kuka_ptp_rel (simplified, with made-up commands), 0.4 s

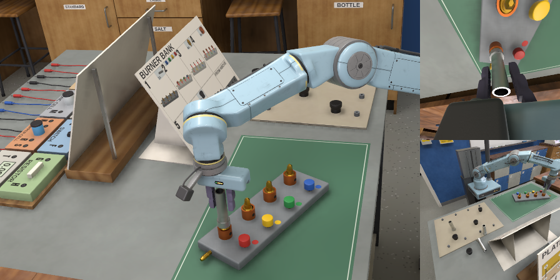R joints -31 60 14 45 -40 91 109, 620 409 114, 0 0 -100, -100 8 0, 31. Torso joints 518. Base. Camera 261 1320 860, 31 -80 -52, -95 -30 -11

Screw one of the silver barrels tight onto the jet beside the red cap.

PTP_REL {A1 1.02, A2 0.74, A3 4.40, A4 -0.84, A5 -4.35, A6 1.00, A7 -15.49}
